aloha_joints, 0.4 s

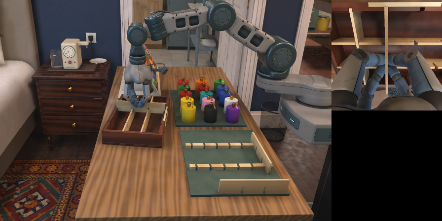R joints 17 -20 51 59 1 70 -35, 723 -28 74, -1 -1 -100, 80 60 -1, 7, tips 0 -14 154, 12 0 154, 0 12 154, -13 0 154. Torso joints 595. Base. Camera 684 1111 585, -5 -90 -43, -100 4 2
[0.304, -0.353, 0.893, 1.037, 0.019, 1.223, -0.615, 0.04, 0.000, -0.014, 0.154, 0.012, 0.000, 0.154, 0.000, 0.012, 0.154, -0.013, 0.000, 0.154, 0.595, 0.000, 0.000, 0.000]

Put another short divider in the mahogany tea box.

[0.306, -0.355, 0.904, 1.046, 0.017, 1.202, -0.614, 0.00, 0.000, -0.004, 0.150, -0.004, -0.001, 0.145, -0.001, -0.004, 0.143, 0.005, -0.001, 0.144, 0.595, 0.000, 0.000, 0.000]
